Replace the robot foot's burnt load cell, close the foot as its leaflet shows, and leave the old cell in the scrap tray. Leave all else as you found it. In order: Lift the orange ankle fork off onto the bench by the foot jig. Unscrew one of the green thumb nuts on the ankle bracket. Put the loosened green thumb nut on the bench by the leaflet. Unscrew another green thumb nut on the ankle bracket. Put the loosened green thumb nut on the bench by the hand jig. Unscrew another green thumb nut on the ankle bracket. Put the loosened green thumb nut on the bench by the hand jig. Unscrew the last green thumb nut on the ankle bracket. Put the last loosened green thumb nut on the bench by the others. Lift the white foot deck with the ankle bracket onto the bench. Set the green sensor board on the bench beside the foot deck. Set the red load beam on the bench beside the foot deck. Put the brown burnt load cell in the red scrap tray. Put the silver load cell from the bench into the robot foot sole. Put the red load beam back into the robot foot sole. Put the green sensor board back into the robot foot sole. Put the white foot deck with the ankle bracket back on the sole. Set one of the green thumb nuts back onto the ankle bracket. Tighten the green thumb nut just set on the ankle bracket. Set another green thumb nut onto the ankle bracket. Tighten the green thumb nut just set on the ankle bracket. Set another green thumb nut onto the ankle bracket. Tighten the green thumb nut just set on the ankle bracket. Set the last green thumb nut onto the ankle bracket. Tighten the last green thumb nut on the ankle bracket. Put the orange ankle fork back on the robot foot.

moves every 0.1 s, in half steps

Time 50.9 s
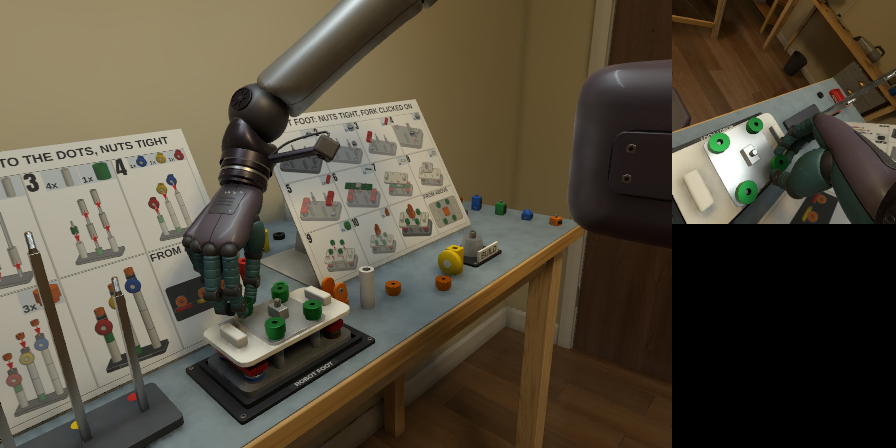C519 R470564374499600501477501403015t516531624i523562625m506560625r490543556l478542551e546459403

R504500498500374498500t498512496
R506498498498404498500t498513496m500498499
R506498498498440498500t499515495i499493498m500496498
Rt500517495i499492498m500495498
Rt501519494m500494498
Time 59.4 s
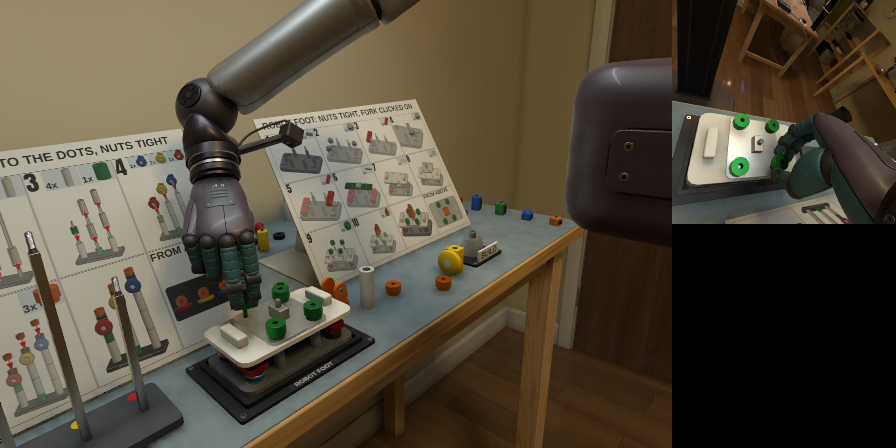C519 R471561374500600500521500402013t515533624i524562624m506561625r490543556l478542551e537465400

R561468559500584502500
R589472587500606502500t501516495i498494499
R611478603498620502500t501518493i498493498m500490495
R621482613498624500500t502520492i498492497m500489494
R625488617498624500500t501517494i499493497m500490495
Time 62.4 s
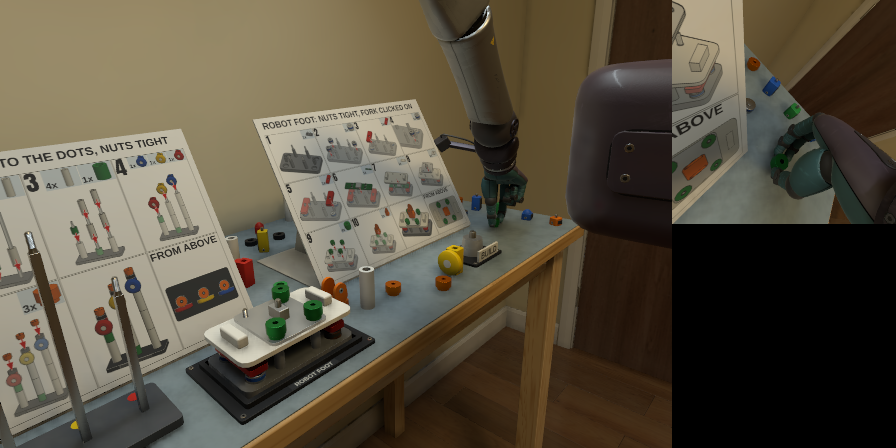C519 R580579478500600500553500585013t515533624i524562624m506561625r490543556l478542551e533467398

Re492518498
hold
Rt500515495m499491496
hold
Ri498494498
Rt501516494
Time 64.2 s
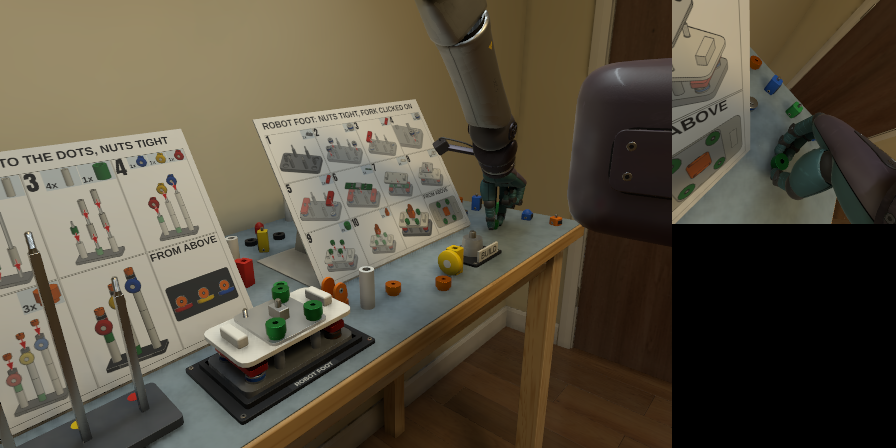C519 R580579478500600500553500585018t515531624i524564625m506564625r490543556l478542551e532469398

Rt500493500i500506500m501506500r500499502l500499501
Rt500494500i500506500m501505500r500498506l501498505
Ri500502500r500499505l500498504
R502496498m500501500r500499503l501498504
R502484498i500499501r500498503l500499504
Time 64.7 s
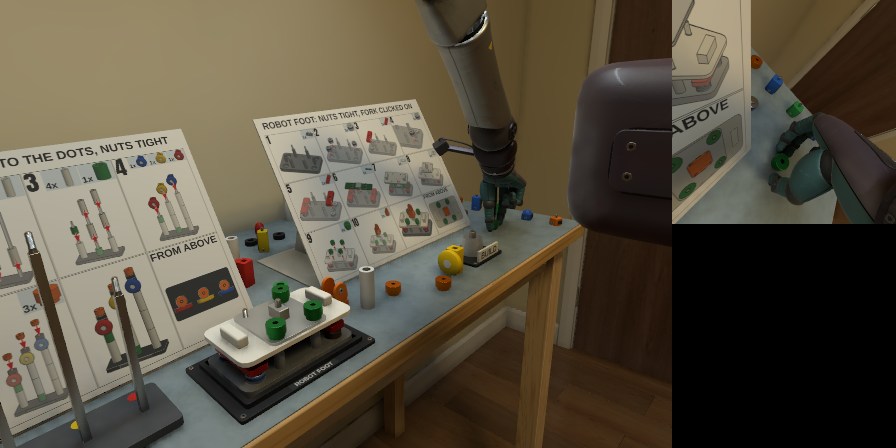C519 R580579478500600500553500585029t515525624i524569625m507569625r490541561l478539556e532469398

R502468498r500498503l501500504
R500442498r500499503
R500420496500496500500r500500502
R492396488500480500500l500500501
R482382478500464500500r500501501
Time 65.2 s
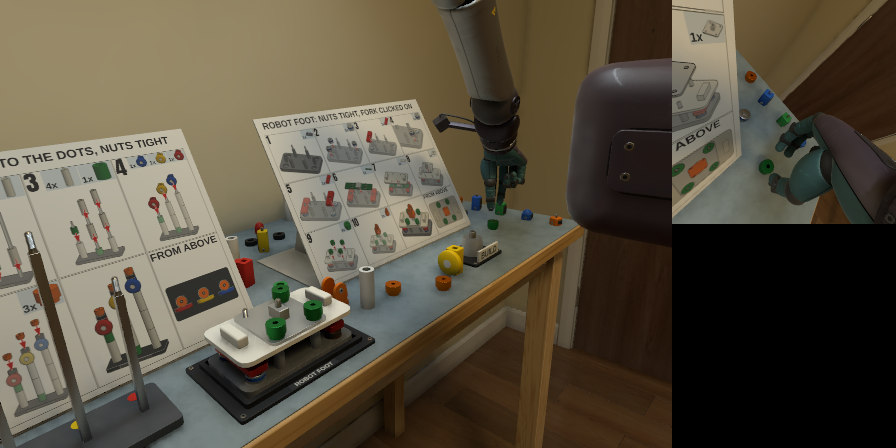C519 R579566477500600500548500588029t515525624i524569626m507569625r490539565l479539559e532458396

R476396472500458500500r500501501
R470428466500460500500r500501501
R468452466498464500500e664396490
R466460470500468500500e646426488
R466462470500468500500
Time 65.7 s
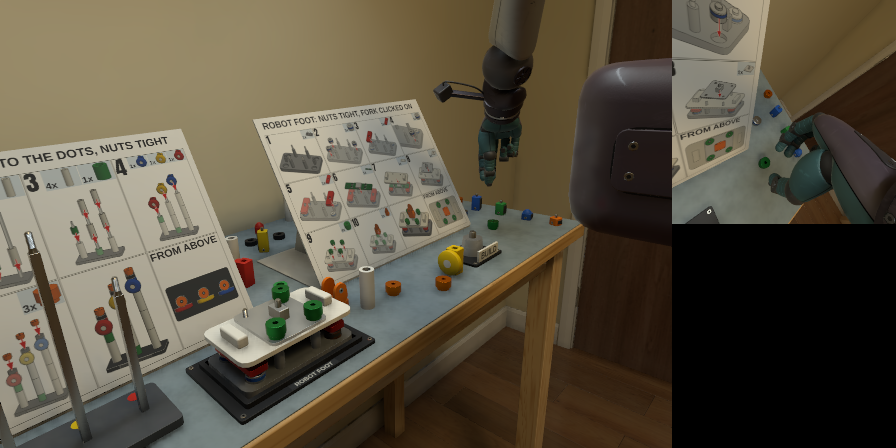C519 R573553471500600500524500597029t515525624i524569626m507569625r490540566l478539560e563429395

R466468468500468500500
R449468449500460502500
R421466423500448502500
R395464397500442502500
R381468381502444502500
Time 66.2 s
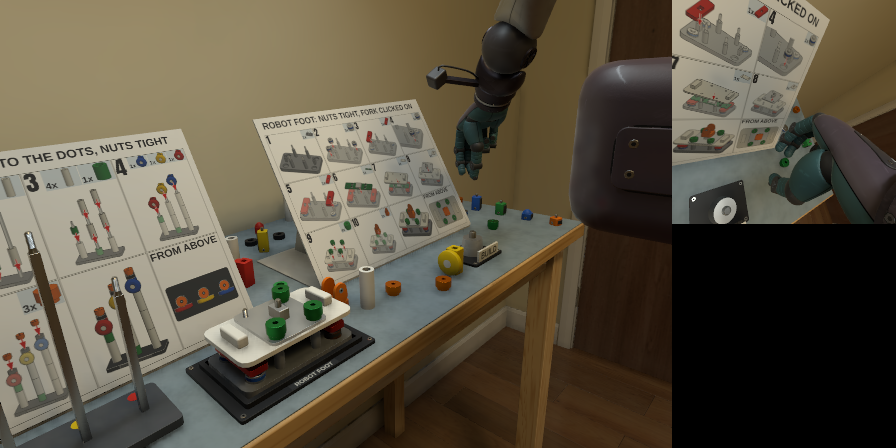C519 R559547458500600500492500600029t515525624i524569626m507569625r490540566l478539560e581421389

R373474375500452500500e532470468
R373482373500462500500e504476476
R373486373500474500500
R373490371500484502500
R371494371500502502500
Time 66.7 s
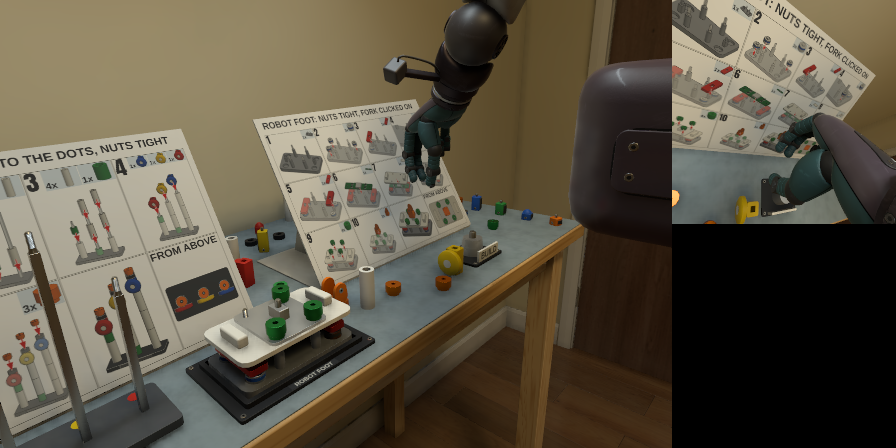C519 R533543434500600500471500596029t515525624i524569626m507569625r490540566l478539560e581415384

R373498373500522502500e396490491
R373500373498546500500e372502493
R375502373498566500500e358516494
R377506373498590500500e344536496
R381510371498610498500e336558496
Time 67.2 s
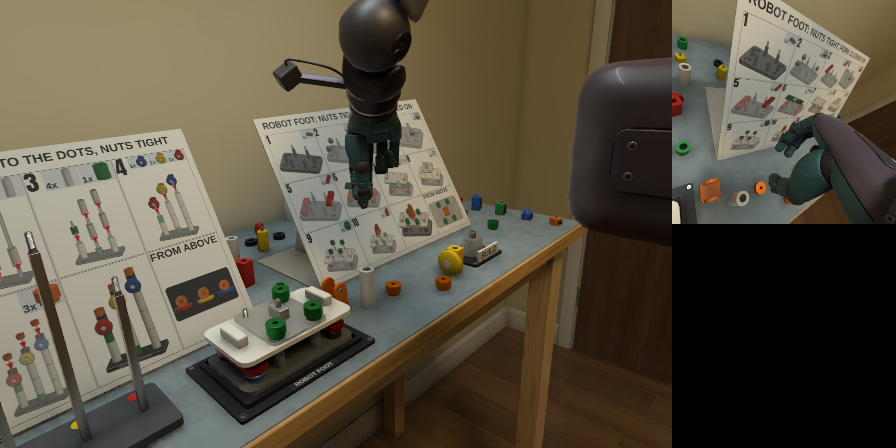C519 R506544410498600501511500599029t515525624i524569626m507569625r490540566l478539560e557416383

R387514377498628498500e338578494
R397518383498638498500e348592494
R409522395498644498500
R423526411498646498500
R437534427496646498500
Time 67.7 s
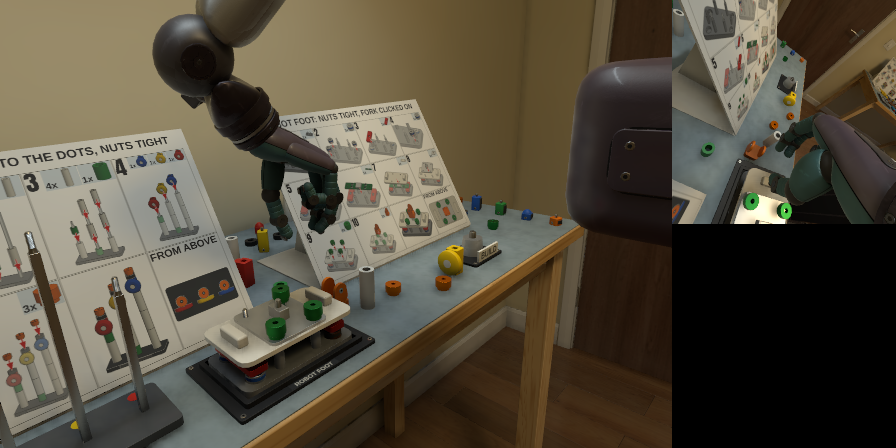C519 R487548389499600501588500548029t515525624i524569626m507569625r490540566l478539560e528433383

R449542443498646500500
R462554462498634500500
R476566478498616500500
R488570490498584500500
R498566500
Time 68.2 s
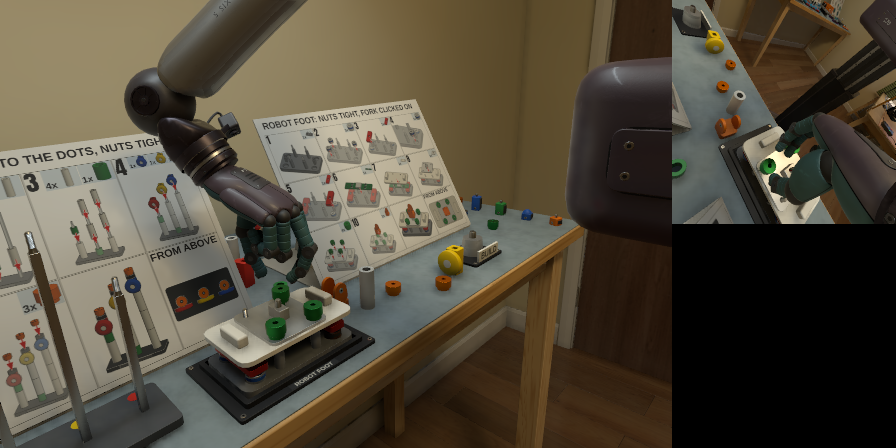C519 R480559382501600500595499470029t515525624i524569626m507569625r490540566l478539560e520451386

R502550502500522502500
R502530502
hold
hold
hold
hold
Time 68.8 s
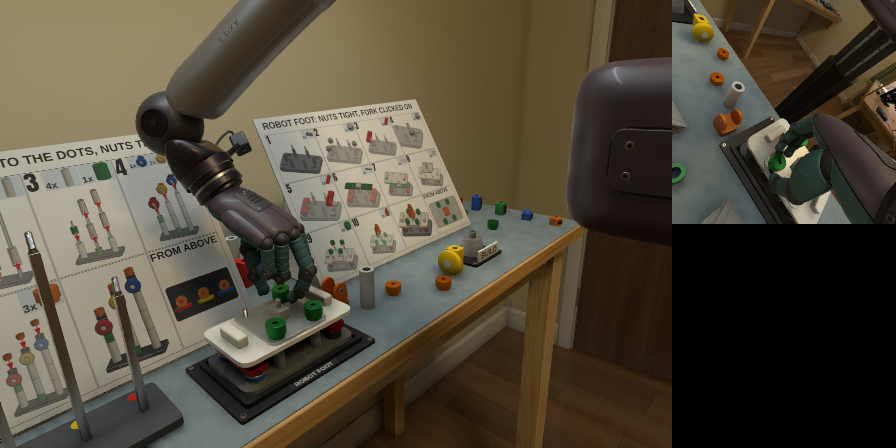C519 R480565382500600500594500465029t515525624i524569626m507569625r490540566l478539560e520456387

hold
hold
R504498502
hold
R504496502
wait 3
Ri500498500
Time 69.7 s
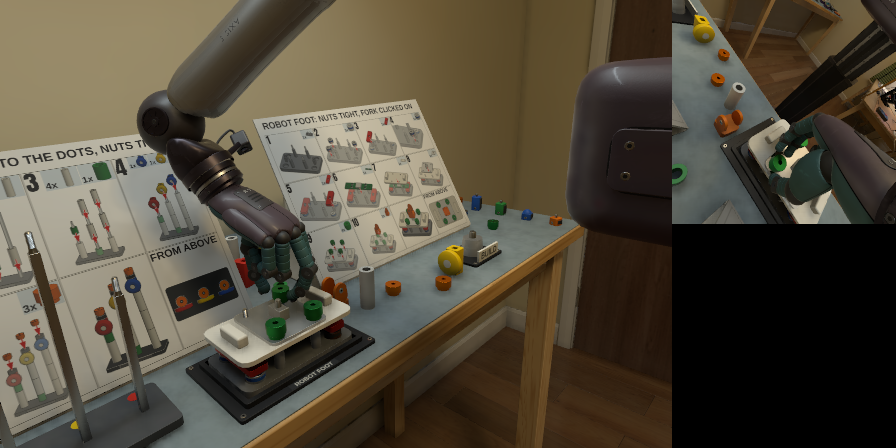C519 R480564382500600500594500465029t515525624i524569626m507569625r490540566l478539560e520456388

Rt500503501i500494500m500496501
hold
Rt500504500i500494500m500495500
Rt500506500m500494500
Rt500505499i500497499m500497499
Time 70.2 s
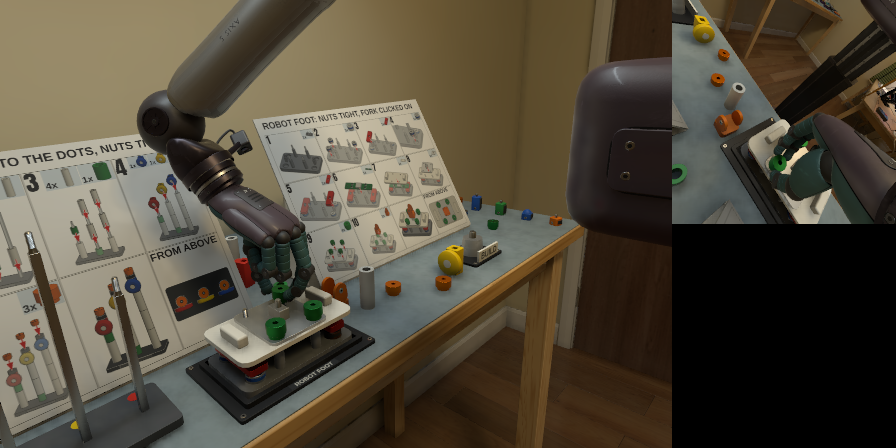C519 R480564382500600500594500465018t515530625i524563626m507563626r490540566l478539560e520456388

Rt501514496i499492497m499494497r500500498l500500498
Rt502522492i498488496m499491495r500500497l501500497
Rt502519493i498490496m499492496
R504498498500488500500t502519493i498488496m500492497r500500497l501501497
R504498496500466500500t502520493m500492497r500500497
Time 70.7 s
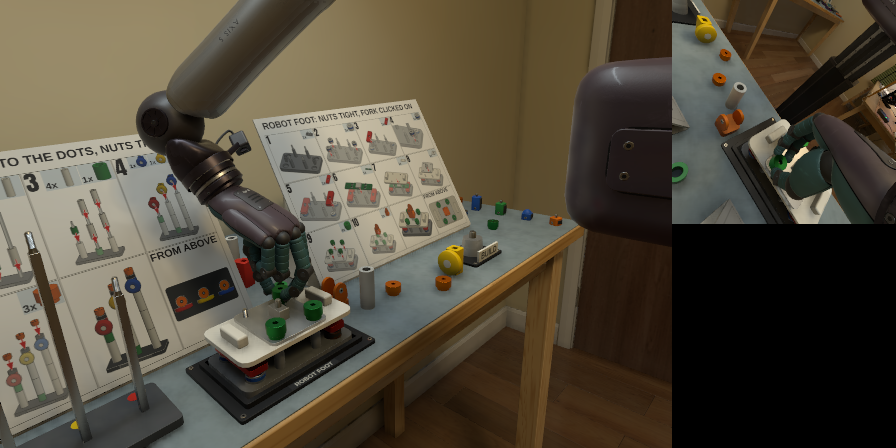C519 R480564382500600500595500468014t516532624i524561625m506561624r490540562l479540556e520456387

R504498496500432500500m500492497l500500498
R504498496500398500500r500500497l500500498
R504498496500374500500t501522492i497488496l500500498
R506498498500360500500
R506498498500354500500t501521492r500501498l500501498
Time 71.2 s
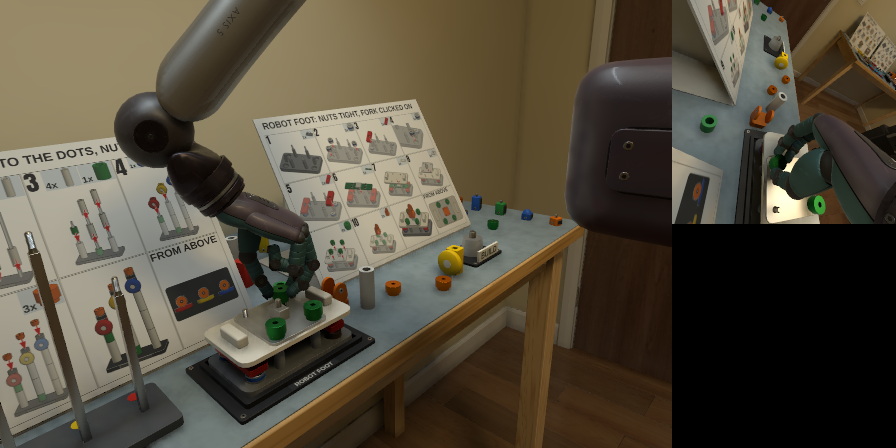C519 R480564382499600500591501540014t516532624i523562625m506560624r490540559l479540553e516450382

R506498500500352500500t500520493i498488496m500493498
R506498500502352498500
R504498502502352498500t500518493i499489496m500494498r499501499l500501499
R504498502502352500500t500517494i499490497m500495498l500501499
R504498502500352500500t500515495i498491497m500496498
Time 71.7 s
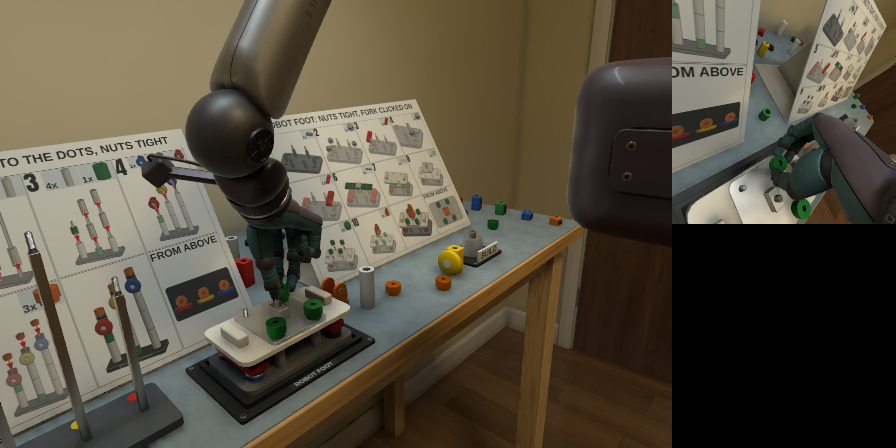C519 R480564383500600500513500599013t514532624i524560625m506560625r490542557l478542551e518438378

R504498500500352500500t501515496i498493498r500501499
R504498500500352500500t502514496m500497499e566466531
R504500500500354500500i499494498r500501499e585480553
R504500500500354500500
R502500498500352500500e625512583
